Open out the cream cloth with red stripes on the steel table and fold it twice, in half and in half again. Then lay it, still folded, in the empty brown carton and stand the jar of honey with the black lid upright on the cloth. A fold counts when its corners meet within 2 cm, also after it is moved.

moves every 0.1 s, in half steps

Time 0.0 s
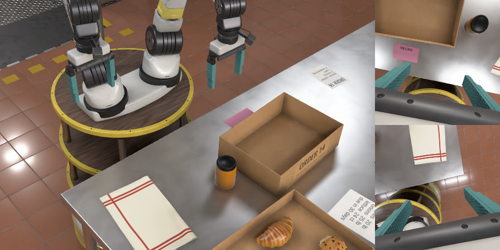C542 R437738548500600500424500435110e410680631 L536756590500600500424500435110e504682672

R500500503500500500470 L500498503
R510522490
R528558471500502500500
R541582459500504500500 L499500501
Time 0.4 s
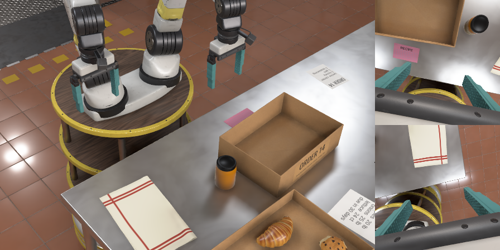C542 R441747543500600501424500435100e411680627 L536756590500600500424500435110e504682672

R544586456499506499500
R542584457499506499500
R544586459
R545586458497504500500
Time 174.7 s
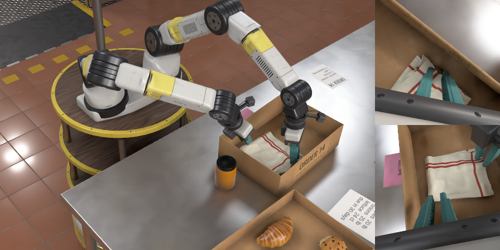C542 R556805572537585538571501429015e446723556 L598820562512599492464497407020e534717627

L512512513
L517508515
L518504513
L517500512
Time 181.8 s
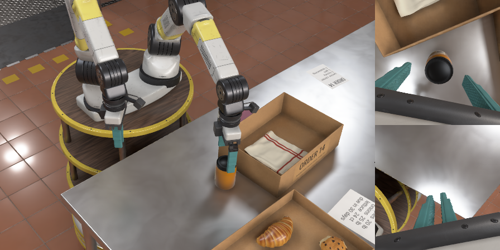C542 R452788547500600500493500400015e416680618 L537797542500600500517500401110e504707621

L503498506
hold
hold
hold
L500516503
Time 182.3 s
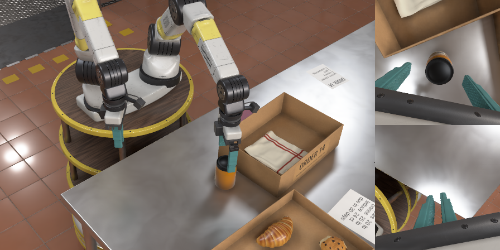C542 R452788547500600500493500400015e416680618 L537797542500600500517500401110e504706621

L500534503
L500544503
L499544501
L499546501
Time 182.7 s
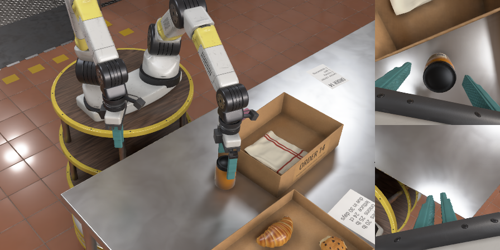C542 R452788547500600500493500400015e416680618 L537806542500600500517500401110e505709619

L500546503
L500544503
L500540503
L500526503
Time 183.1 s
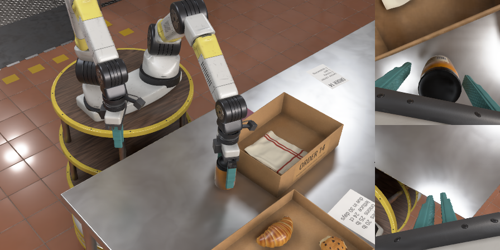C542 R452788547500600500493500400015e416680618 L537816542500600500517500401110e506712616

hold
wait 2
L500498503500500500460
L500498503500500500460
L500498503500500500460
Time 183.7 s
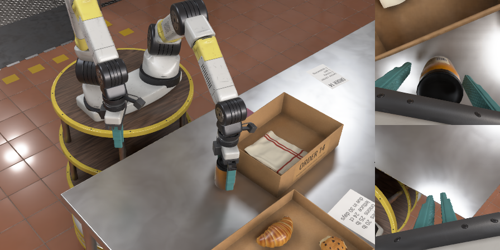C542 R452788547500600500493500400015e416680618 L537818542500600500517500401110e506712616

hold
L500498503500500500460
L501498504500500500460
L500498503499500499460
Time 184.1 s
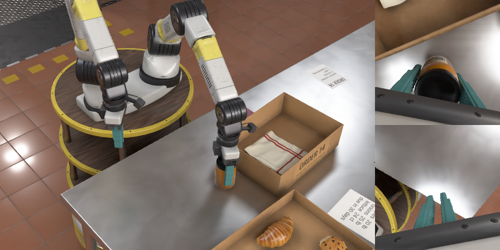C542 R452788547500600500493500400015e416680618 L537817542500600500517500401070e506712616

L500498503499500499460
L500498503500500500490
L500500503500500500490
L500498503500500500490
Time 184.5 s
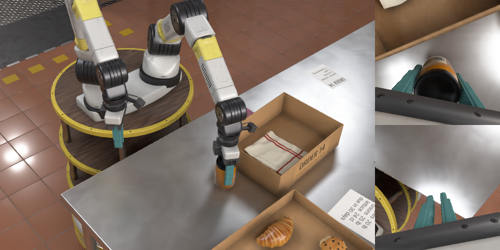C542 R452788547500600500493500400015e416680618 L537817542500600500517500401067e506712616

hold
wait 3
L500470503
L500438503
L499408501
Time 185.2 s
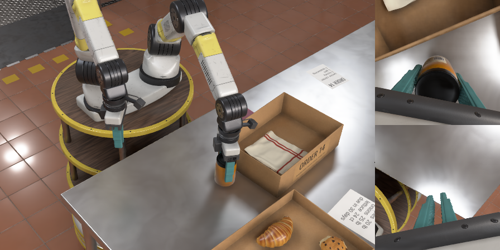C542 R452788547500600500493500400015e416680618 L537814542500600500517500401068e505710618

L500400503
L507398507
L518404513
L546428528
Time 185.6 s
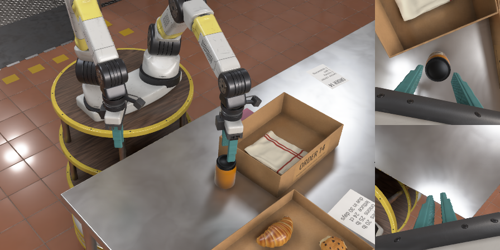C542 R452788547500600500493500400015e416680618 L538792543500600500517500401062e505705623

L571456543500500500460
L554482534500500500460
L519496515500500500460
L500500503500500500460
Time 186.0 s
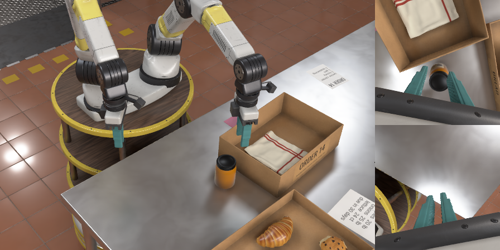C542 R452788548500600500493500400015e416680618 L549784549500600500517500401032e509703627

L500498503500500500468
L500498503
L497500503500500500540
L492508500500500500540
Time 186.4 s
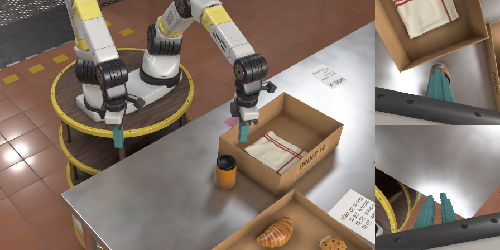C542 R452788547500600500493500400015e416680618 L549784549500600500517500401000e509703627

L485518495500500500540
L479522492500500500540
L476522492500500500540
L478522494500500500540
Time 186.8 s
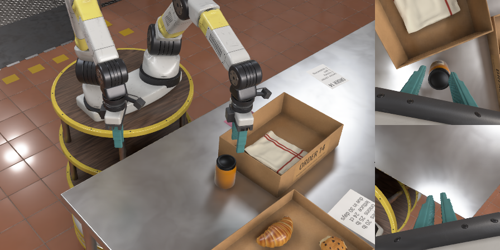C542 R452788547500600500493500400015e416680618 L545789547500600500517500401060e507704625

L478524494499500499540
L478524491497500500531
L479524492
L478524494
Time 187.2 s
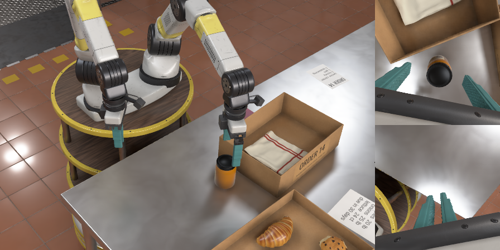C542 R452788547500600500493500400015e416680618 L540794545500600500517500401110e505705624

L478522494500500500500
L485514495
hold
hold
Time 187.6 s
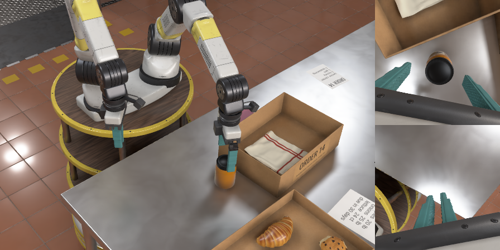C542 R452788547500600500493500400015e416680618 L537798543500600500517500401110e504706622

hold
L500516503
L500534503
L500542503
L500544503
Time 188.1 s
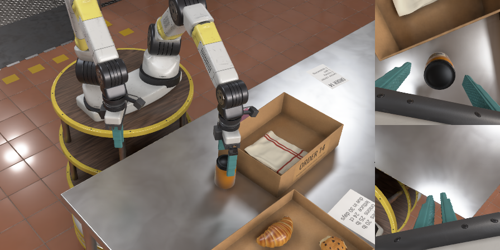C542 R452788547500600500493500400015e416680618 L537804543500600500517500401110e505707621

L500546503
L500544503
L498544504
L500542503
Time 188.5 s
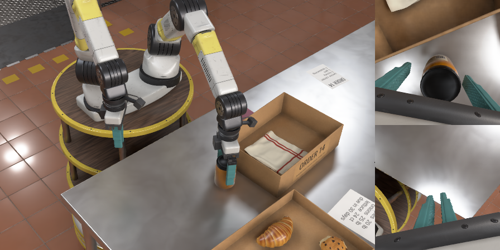C542 R452788547500600500493500400015e416680618 L537813543500600500517500401110e505710618

L500526503
L500508503
hold
hold
L500498503500500500460
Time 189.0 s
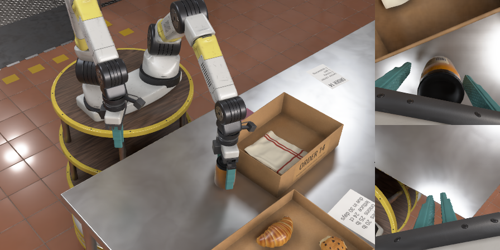C542 R452788547500600500493500400015e416680618 L537818543500600500517500401110e506711617

L500498503500500500460
L500498503500500500460
hold
L500498503500500500460
L500498503500500500460
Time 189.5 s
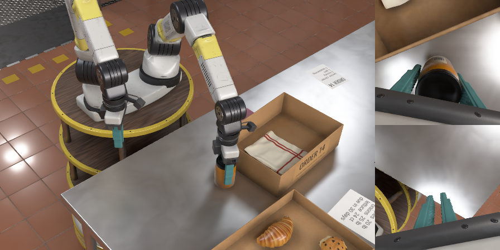C542 R452788547500600500493500400015e416680618 L537818543500600500517500401066e506711617

L500498503500500500490
L500498503500500500490
L500498503500500500490
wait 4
L500474503
L500448503
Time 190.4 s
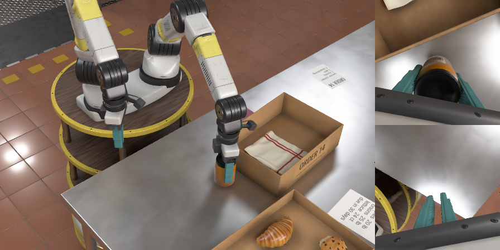C542 R452788547500600500493500400015e416680618 L537815543500600500517500401066e505711617

L501418501
L500398503
L504390504
L514396509
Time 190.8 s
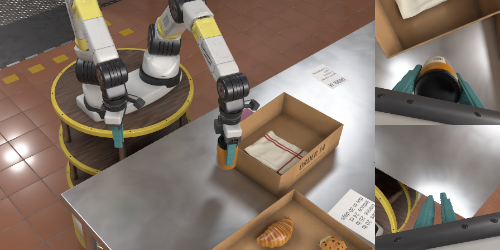C542 R452788547500600500493500400015e416680618 L538794544500600500517500401066e504705622

L540418525
L568444540
L585470549
L593488552
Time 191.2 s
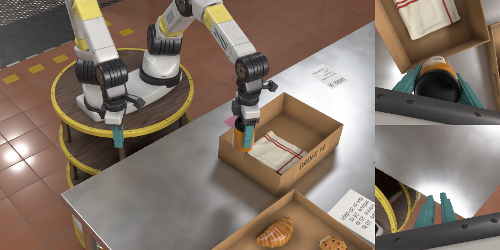C542 R452788547500600500493500400015e416680618 L550784551500600500517500401066e509702628

L595496554
L592496554
L592496554
L592496554
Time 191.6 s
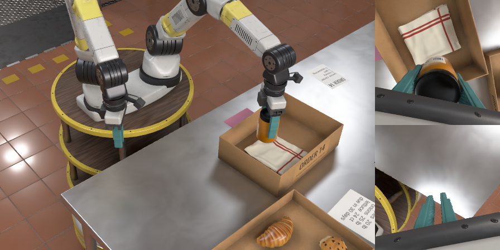C542 R452788548500600500493500400015e416680618 L574784563500600500517500401066e519703632

L592500554
L588510549
L568540540
L546570528
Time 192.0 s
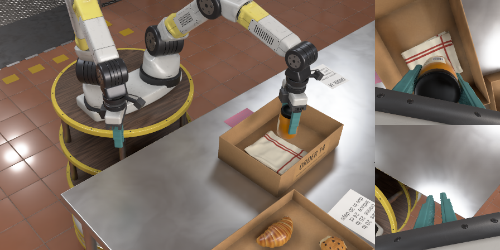C542 R452788548500600500493500400015e416680618 L590791573500600500517500401066e528707634

L522588515
L505590506
L496572501
L496552501
